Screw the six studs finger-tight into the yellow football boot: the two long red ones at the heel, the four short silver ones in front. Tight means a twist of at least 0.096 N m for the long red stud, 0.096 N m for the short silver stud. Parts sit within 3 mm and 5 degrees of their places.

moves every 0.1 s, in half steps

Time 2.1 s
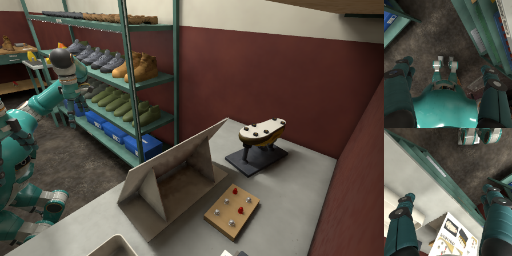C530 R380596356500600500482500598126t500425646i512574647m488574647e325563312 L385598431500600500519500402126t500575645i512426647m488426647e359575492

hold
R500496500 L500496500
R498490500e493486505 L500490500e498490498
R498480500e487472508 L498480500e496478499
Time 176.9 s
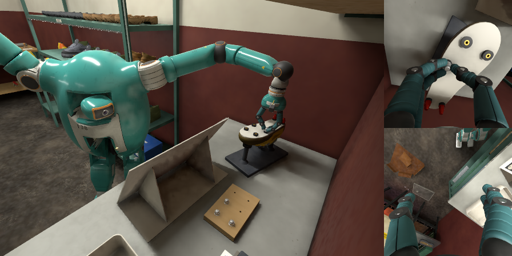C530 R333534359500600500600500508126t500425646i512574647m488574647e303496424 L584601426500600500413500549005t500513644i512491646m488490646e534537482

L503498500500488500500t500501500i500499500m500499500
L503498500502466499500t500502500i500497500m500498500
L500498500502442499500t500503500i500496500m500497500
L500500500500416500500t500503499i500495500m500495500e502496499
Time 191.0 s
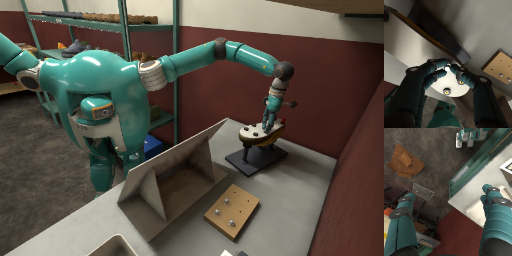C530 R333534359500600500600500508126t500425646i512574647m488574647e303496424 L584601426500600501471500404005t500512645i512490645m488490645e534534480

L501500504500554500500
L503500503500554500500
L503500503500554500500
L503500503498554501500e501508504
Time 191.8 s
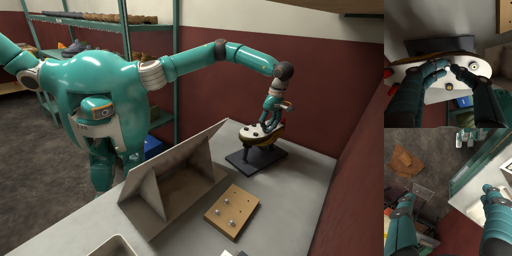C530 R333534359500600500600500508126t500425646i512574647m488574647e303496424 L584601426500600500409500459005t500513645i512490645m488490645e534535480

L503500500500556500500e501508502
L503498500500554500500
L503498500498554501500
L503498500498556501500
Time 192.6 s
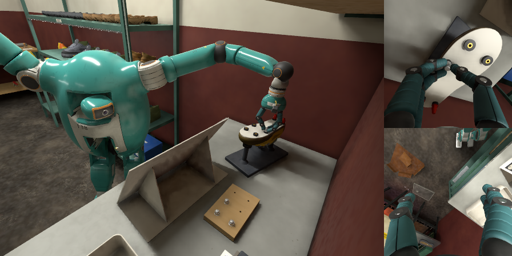C530 R333534359500600500600500508126t500425646i512574647m488574647e303496424 L584601426500600500407500536005t500513645i512490646m488491645e535537481

L502500499500532500500
hold
hold
L502500499500496500500t500484492i500513494m500509496
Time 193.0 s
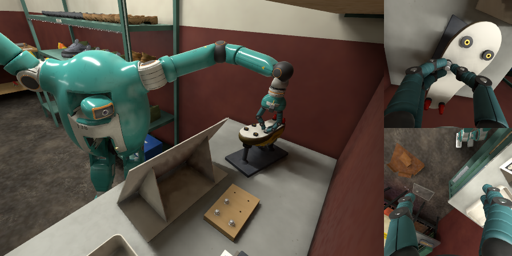C530 R333534359500600500600500508126t500425646i512574647m488574647e303496424 L584601426500600500412500548005t500513645i512490646m488491645e534537481

L502500499500488500500t500494498i500504498m500503499
L502500499500468500500t500501500i500499500m500499500
L502500499500444500500t500502500i500497500m500498500
L502498499500418500500t500503500i500496500m500497500e500500497
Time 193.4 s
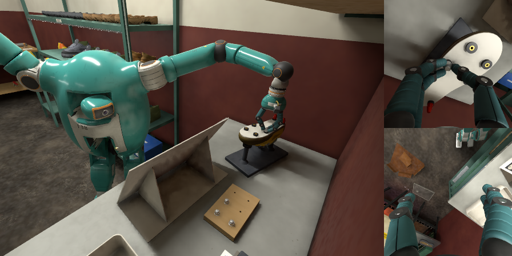C530 R333534359500600500600500508126t500425646i512574647m488574647e303496424 L584601426500600500402500518009t500515645i512489645m488489645e534536481

L502498499500398500500t500504500i500495501m500496500
L501500502500392500500t500507500i500490501m500492501
L500500500500392500500t500508500i500492501m500492501e500494500
L500500500500390500500t500504500
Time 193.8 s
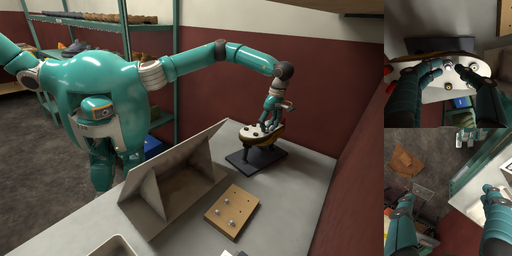C530 R333534359500600500600500508126t500425646i512574647m488574647e303496424 L584601426500600500420500440025t500523645i512480646m488481646e534535481

L500500500500390500500
L500500500500392500500t500499500m500498500e499496498
L499498498500396500500
L500500500500422500500
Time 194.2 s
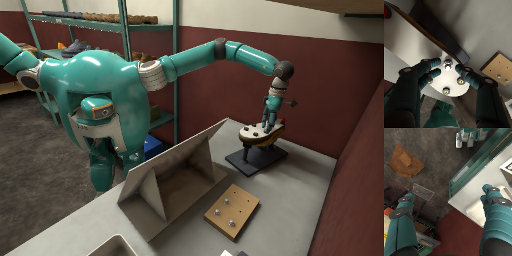C530 R333534359500600500600500508126t500425646i512574647m488574647e303496424 L584601426499600500486500401026t500522645i512479647m488479646e534534480

L500502500502452499500
L500502500502478499500
L500502500500494500500
hold
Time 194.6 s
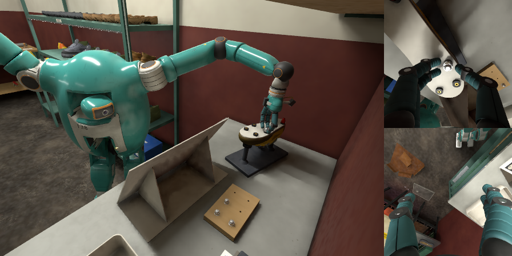C530 R333534359500600500600500508126t500425646i512574647m488574647e303496424 L584601426500600500502500400026t500522645i512479647m488479646e534533480

hold
Lt500496500i500504500m500504500
Li500505500
Lt500495500i500505500m500504500
Lt500495500i500505500m500505500
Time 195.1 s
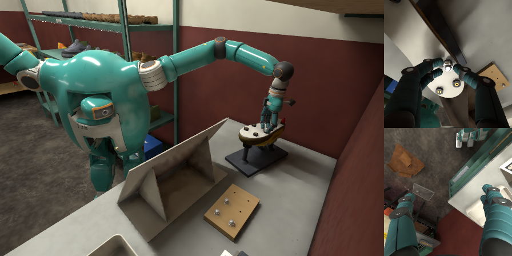C530 R333534359500600500600500508126t500425646i512574647m488574647e303496424 L584601426500600500502500400018t500518645i512483647m488483646e534533480

Lt500496500i500505500
Lt500495500i500505500m500505500
Lt500501500i500505500m500505500
Lt500499500i500501500m500500501
Lt500494497i500504498m500503498
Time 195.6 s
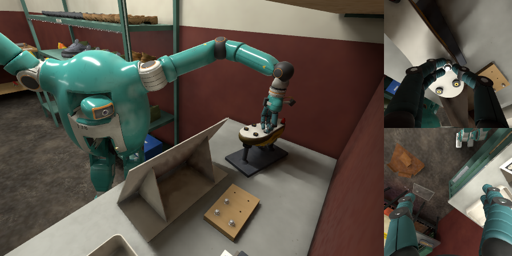C530 R333534359500600500600500508126t500425646i512574647m488574647e303496424 L584601426500600500501500400010t500516646i512489646m488488647e534533480

Lt500486494i500508496m500508496
L500500500500502500500t500485494i500509496m500509496
L500500503500512500500m500507497
L500498503500524500500t500485494i500509496m500508497
L500500503500538500500t500483492i500511495m500510496
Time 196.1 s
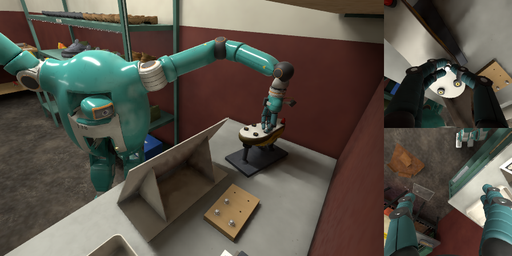C530 R333534359500600500600500508126t500425646i512574647m488574647e303496424 L584601426500600500492500400006t500514645i512490646m488490645e534533480

L500500503500548500500t500481490i500513494m500512495e501510504
L500498503500554500500t500479489i500515493m500513494
L500498503500552500500
L500500503500540500500
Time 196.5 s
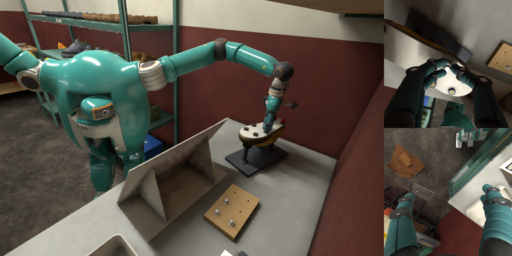C530 R333534359500600500600500508126t500425646i512574647m488574647e303496424 L584601426500600500457500410006t500513645i512490646m488490645e534534480

L503500503500526500500
L500500500500498500500
hold
hold
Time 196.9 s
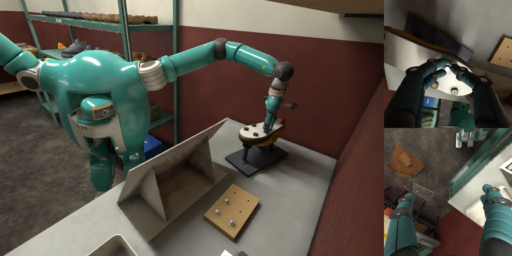C530 R333534359500600500600500508126t500425646i512574647m488574647e303496424 L584601426500600500452500412006t500513645i512490646m488490645e534534480

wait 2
L500496500t500482491i500513494m500511495
L500492500t500492497i500506498m500505498
L500478500t500501500i500499500m500499500
L499462498t500502500i500498500m500498500
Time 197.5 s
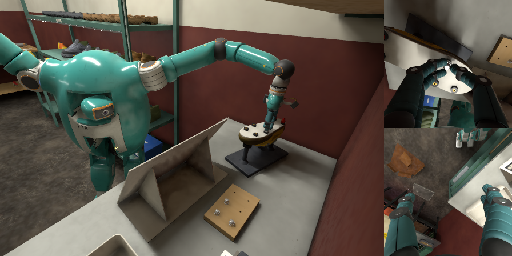C530 R333534359500600500600500508126t500425646i512574647m488574647e303496424 L584598426500600500452500412004t500512644i512491645m488490645e534534480

L491452489500508500500t500505500i500495500m500496500
L486450470500516500500t500509501i500490501m500491501
L472462438500520500500i500491501m500491501
L457480414500518500500
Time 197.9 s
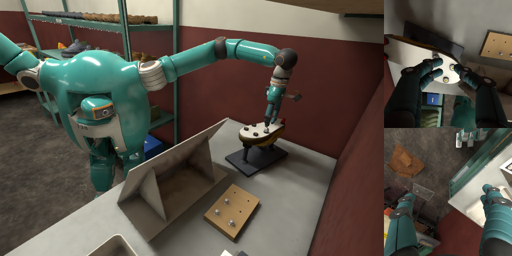C530 R333534359500600500600500508126t500425646i512574647m488574647e303496424 L579589416500600500442500419022t500520645i512482646m488482646e535533477

L448492406500518500500i500496500
L442496408500518500500t500501500i500498500
L440500412500518500500t500501500
L440502415500518500500
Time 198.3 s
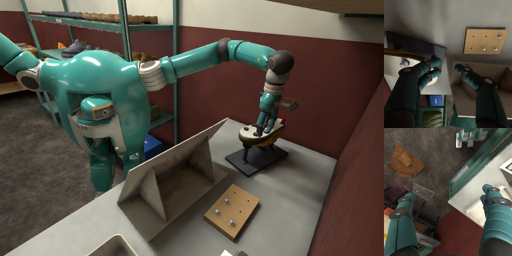C530 R333534359500600500600500508126t500425646i512574647m488574647e303496424 L566588396501600500431500427026t500522645i512479646m488480646e538533466

L437502415500518503500
L434502411500518503500m500499500
L431514417500518500500
L433534428499518498500
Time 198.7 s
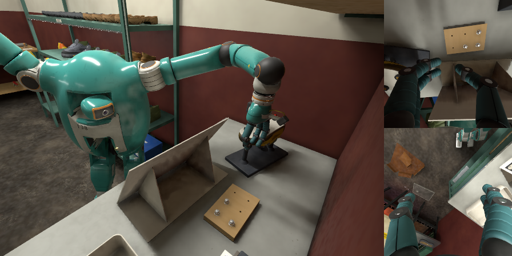C530 R333534359500600500600500508126t500425646i512574647m488574647e303496424 L551591377500600500422500438026t500522645i512479646m488479646e539534452

L440558443497518500500
L447576455498518501500
L459586464498518501500e500514459
L473592470500518500500e497512459
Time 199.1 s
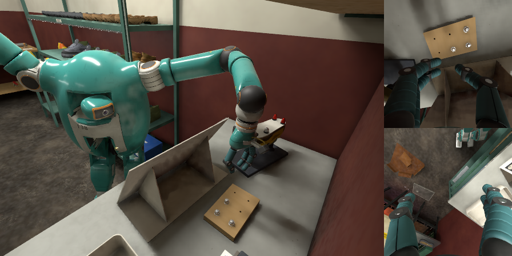C530 R333534359500600500600500508126t500425646i512574647m488574647e303496424 L541608367500600500414500449026t500522645i512479646m488479646e540537442

L482588478500520500500
L488582489498520501500
L493568495498518501500
L496554498500516500500
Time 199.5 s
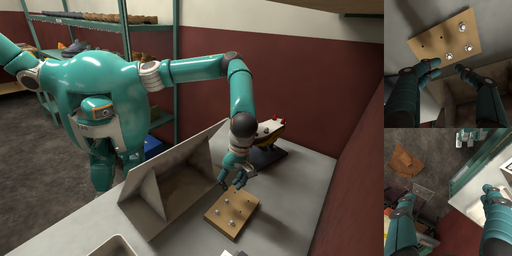C530 R333534359500600500600500508126t500425646i512574647m488574647e303496424 L539625365499600500407500462026t500522645i512479646m488479646e539541435

L497540500499514498500
L500526500499510498500
L500514500
L498506501
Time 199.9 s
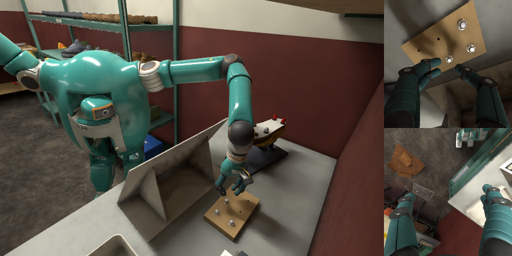C530 R333534359500600500600500508126t500425646i512574647m488574647e303496424 L538630365500600500405500468026t500522645i512479646m488479646e540542434

hold
hold
hold
L498510501
L497522503
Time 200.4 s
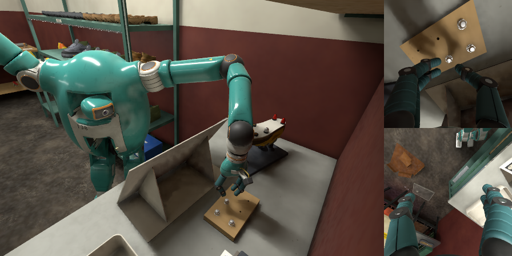C530 R333534359500600500600500508126t500425646i512574647m488574647e303496424 L538631365500600500405500468026t500522645i512479646m488479646e540543434

L494534502
L493538501
L498534501
L501526502
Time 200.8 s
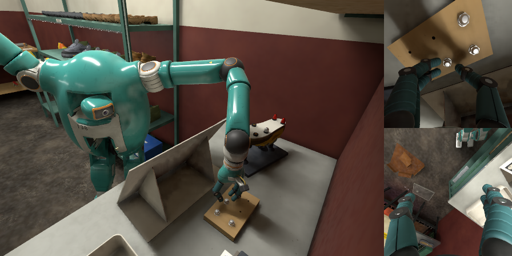C530 R333534359500600500600500508126t500425646i512574647m488574647e303496424 L537639365500600500405500467026t500522645i512479646m488479646e540545431

L501518502
L501512502
hold
hold
